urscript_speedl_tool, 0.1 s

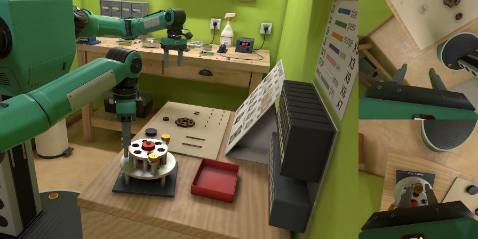R -124 383 721, 1 100 0, -22 1 97, 36. L -10 320 1340, 0 100 0, -84 0 -54, 60. Camera 503, 2 41 91, 100 -6 0

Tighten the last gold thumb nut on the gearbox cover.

speedl(in_tool([-0.002, -0.002, -0.003, 0.00, -0.01, -1.13]), a=5) # right
rq_move(171) # right
speedl(in_tool([0.000, 0.000, 0.000, 0.00, 0.00, 0.00]), a=5) # left
rq_move(115) # left
